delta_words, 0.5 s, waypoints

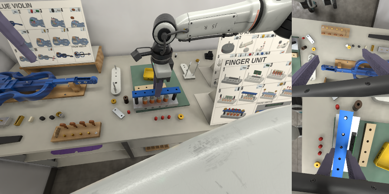R 50 391 331, 0 100 0, -12 0 99, 34. L -357 164 227, 0 100 0, -93 0 -37, 128. Base. Head -22 53. Camera 510, 0 80 60, 100 0 0

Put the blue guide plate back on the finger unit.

R down 13 near 1 close 6 L right 0 B500500500
